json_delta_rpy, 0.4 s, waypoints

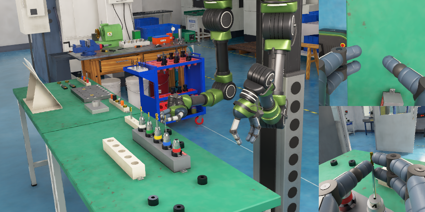R 528 29 187, 82 57 0, 57 -82 0, 0, tips 0 -8 146, 12 9 147, -12 9 147. L 422 440 203, 0 0 -100, 100 0 0, 28, tips 0 23 146, 12 -22 147, -12 -22 147. Base. Camera 1300 1588 781, -41 -86 -29, -89 45 -6

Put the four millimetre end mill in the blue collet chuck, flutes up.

{"right": {"position": {"x": 0.1, "y": 1.0, "z": -3.3}, "rotation": {"roll": -0.1, "pitch": 0.1, "yaw": -0.1}, "thumb": {"thumb_x": 0.0, "thumb_y": 7.3, "thumb_z": -3.1}, "index": {"index_x": 0.0, "index_y": -6.5, "index_z": -2.7}, "middle": {"middle_x": 0.0, "middle_y": -6.6, "middle_z": -2.8}}, "left": {"position": {"x": 0.1, "y": 0.0, "z": 0.0}, "grip": 0.23, "thumb": {"thumb_x": 0.0, "thumb_y": 0.4, "thumb_z": 0.0}, "index": {"index_x": 0.0, "index_y": -0.4, "index_z": 0.0}, "middle": {"middle_x": 0.0, "middle_y": -0.9, "middle_z": 0.0}}}
